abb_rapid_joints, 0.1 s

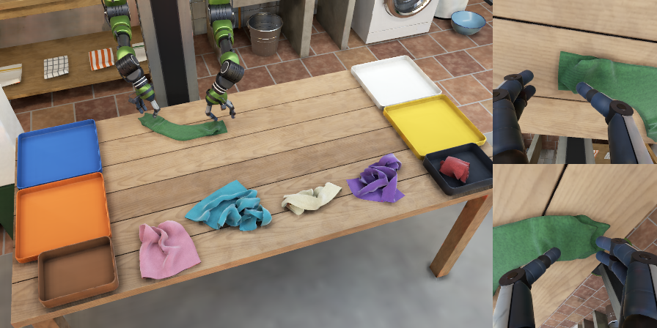R joints 3 -17 105 29 -58 131, 404 -190 52, 0 0 -100, -79 -61 0, 49, tips 0 -29 145, 12 37 146, -12 37 146. L joints -8 14 74 40 -82 96, 544 82 67, 0 0 -100, 3 -100 0, 57, tips 0 10 146, 12 -64 147, -12 -64 147. Torso joints 756. Base. Camera 1978 -249 1393, -64 20 -74, 31 95 0
T_ROB_R: MoveAbsJ [2.6,-17.1,104.6,29.1,-58.2,130.7], vmax, fine, tool0;
T_ROB_R: g_MoveTo 48.7;
T_ROB_R: Set_thumb [0.0,-28.6,144.7];
T_ROB_R: Set_index [11.5,37.0,146.3];
T_ROB_R: Set_middle [-11.5,37.4,146.4];
T_ROB_L: MoveAbsJ [-8.4,13.7,74.0,39.6,-81.6,96.4], vmax, fine, tool0;
T_ROB_L: g_MoveTo 57.4;
T_ROB_L: Set_thumb [0.0,10.4,145.6];
T_ROB_L: Set_index [11.5,-64.3,146.6];
T_ROB_L: Set_middle [-11.5,-63.8,146.6];
Set_torso [756.4];
Set_base [0.0,0.0,0.0];

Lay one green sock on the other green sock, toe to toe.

T_ROB_R: MoveAbsJ [2.5,-17.0,103.7,29.3,-57.5,130.3], vmax, fine, tool0;
T_ROB_R: g_MoveTo 39.0;
T_ROB_R: Set_thumb [0.0,-28.5,144.4];
T_ROB_R: Set_index [11.5,30.8,145.9];
T_ROB_R: Set_middle [-11.5,30.7,146.0];
T_ROB_L: g_MoveTo 57.9;
T_ROB_L: Set_thumb [0.0,10.7,145.7];
T_ROB_L: Set_index [11.5,-63.6,146.4];
T_ROB_L: Set_middle [-11.5,-64.2,146.5];
Set_base [0.1,0.1,0.0];
